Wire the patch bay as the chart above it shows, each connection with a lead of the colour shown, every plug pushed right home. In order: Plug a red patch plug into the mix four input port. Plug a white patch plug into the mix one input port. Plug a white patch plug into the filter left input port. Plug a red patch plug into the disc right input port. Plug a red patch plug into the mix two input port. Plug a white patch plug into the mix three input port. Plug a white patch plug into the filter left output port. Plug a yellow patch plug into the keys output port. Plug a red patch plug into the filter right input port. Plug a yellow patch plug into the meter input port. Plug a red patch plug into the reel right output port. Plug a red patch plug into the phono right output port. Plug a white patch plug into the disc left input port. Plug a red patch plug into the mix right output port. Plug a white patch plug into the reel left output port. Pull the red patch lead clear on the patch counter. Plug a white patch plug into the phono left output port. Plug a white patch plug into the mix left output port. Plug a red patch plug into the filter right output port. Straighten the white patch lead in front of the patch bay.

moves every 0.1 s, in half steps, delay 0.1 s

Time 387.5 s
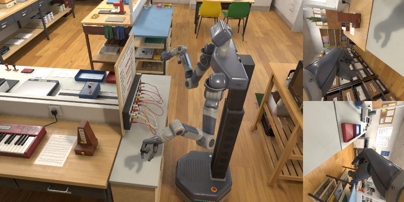C537 R530755741486571569402500479012t515528625i515566626m506544575r491540566l478539559e583769664 L490754461467571438588500453013t515473625i515433625m506457574r490460566l478461559e581766501

hold
hold
hold
hold
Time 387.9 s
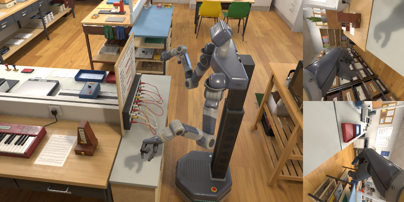C537 R529755741486571569402500479012t515528625i515566626m506544575r491540566l478539559e583769664 L490754461467571438588500453013t515473625i515433625m506457574r490460566l478461559e581766501

hold
hold
hold
hold
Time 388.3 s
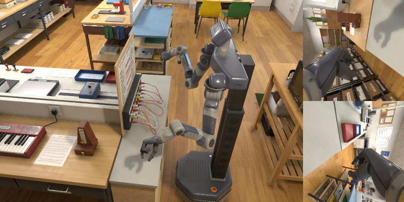C537 R529755741486571569402500479012t515528625i515566626m506544575r491540566l478539559e583769664 L490754461467571438588500453013t515473625i515433625m506457574r490460566l478461559e581766501

done
